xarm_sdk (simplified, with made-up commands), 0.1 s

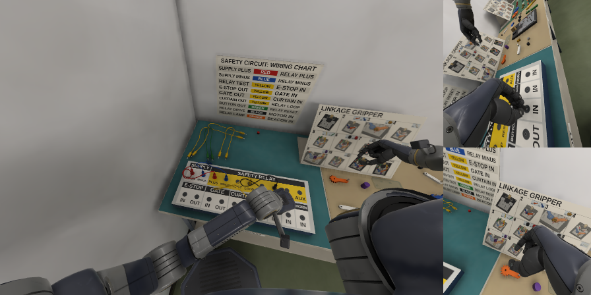R 350 -629 186, 16 39 -91, 92 -38 0, 12, tips 15 28 125, 15 66 125, 6 44 74, -10 40 66, -21 40 59. L 257 -262 78, 13 1 -99, -13 99 -1, 3, tips 14 -37 124, 24 -56 126, 6 -54 125, -10 -43 56, -22 -42 51. Base. Head -11 52. Camera 106 -18 707, 61 -12 -78, -19 -98 0
right.set_servo_cartesian([350.0, -629.3, 185.9, 179.9, -25.0, 67.6])
right.set_gripper_position(105)
right.move_thumb(15.4, 28.0, 124.7)
right.move_index(15.2, 65.7, 125.1)
right.move_middle(5.8, 44.0, 73.8)
right.move_ring(-9.7, 40.0, 65.7)
right.move_little(-21.1, 39.5, 59.4)
left.set_servo_cartesian([257.0, -261.9, 77.8, -179.7, 7.2, -172.4])
left.set_gripper_position(24)
left.move_thumb(14.4, -37.3, 124.1)
left.move_index(24.2, -55.7, 126.1)
left.move_middle(5.9, -54.3, 124.9)
left.move_ring(-9.8, -43.4, 55.5)
left.move_little(-22.0, -41.6, 50.9)
base.move(0.0, 0.0, 0.0)
head.move(-11.0, 51.5)

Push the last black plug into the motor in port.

right.set_servo_cartesian([350.0, -629.4, 185.9, 179.9, -25.0, 67.6])
right.set_gripper_position(109)
right.move_thumb(15.4, 28.1, 124.7)
right.move_index(15.0, 65.7, 125.1)
right.move_middle(6.1, 44.2, 73.4)
right.move_ring(-9.7, 39.9, 65.7)
right.move_little(-20.8, 39.6, 59.5)
left.set_servo_cartesian([257.4, -260.6, 72.2, -179.9, 7.3, -172.4])
left.set_gripper_position(0)
left.move_thumb(16.4, -52.3, 119.1)
left.move_index(21.8, -45.0, 122.0)
left.move_middle(6.1, -47.9, 121.1)
left.move_ring(-9.9, -43.0, 55.6)
left.move_little(-21.6, -41.5, 51.2)
base.move(0.1, 0.2, 0.0)
head.move(-10.9, 51.5)
